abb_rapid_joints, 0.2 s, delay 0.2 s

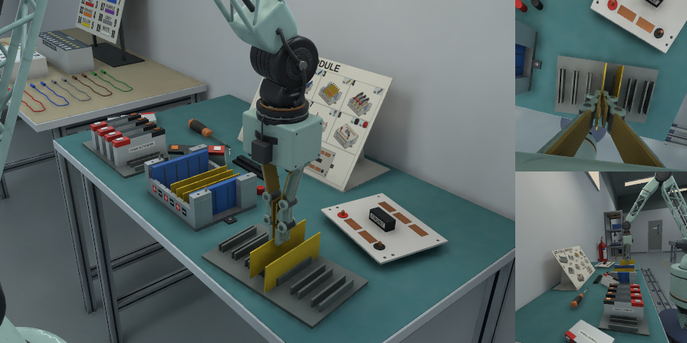R joints 95 18 127 0 34 -14, -18 -549 89, 0 0 -100, -99 -16 0, 2. Torso joints 10. Camera -680 3 668, 71 -53 -46, -60 -80 0
MoveAbsJ [95.0,18.4,127.2,0.1,34.3,-14.2], vmax, fine, tool0;
g_MoveTo 1.8;
Set_torso [9.7];

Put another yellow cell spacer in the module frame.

MoveAbsJ [92.3,13.0,123.0,0.0,43.7,-11.0], vmax, fine, tool0;
g_MoveTo 0.0;
